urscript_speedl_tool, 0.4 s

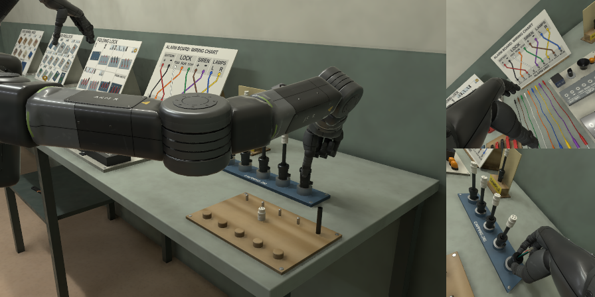R 183 330 835, -17 99 4, 27 0 96, 11, tips 16 29 124, 16 64 125, 6 45 63, -10 43 56, -22 42 50. L -467 93 1320, 0 100 0, -74 0 -68, 96, tips 15 12 123, 21 -106 124, 4 -106 125, -13 -107 122, -28 -104 102. Base. Camera 1197, 0 32 95, 100 0 0

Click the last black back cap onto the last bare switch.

speedl(in_tool([-0.002, -0.004, 0.009, 0.02, -0.02, 0.00]), a=5) # right
rq_move(255) # right
set_thumb([0.000, 0.000, 0.000]) # right
set_index([0.000, 0.000, 0.000]) # right
set_middle([0.000, 0.000, 0.000]) # right
set_ring([0.000, 0.000, 0.000]) # right
set_little([0.000, 0.000, 0.000]) # right
speedl(in_tool([0.000, 0.000, 0.000, 0.00, 0.00, 0.00]), a=5) # left
rq_move(0) # left
set_thumb([0.000, 0.000, 0.000]) # left
set_index([0.000, 0.000, 0.000]) # left
set_middle([0.000, 0.000, 0.000]) # left
set_ring([0.000, 0.000, 0.000]) # left
set_little([0.000, 0.000, 0.000]) # left
set_base([0.000, 0.000, 0.000])
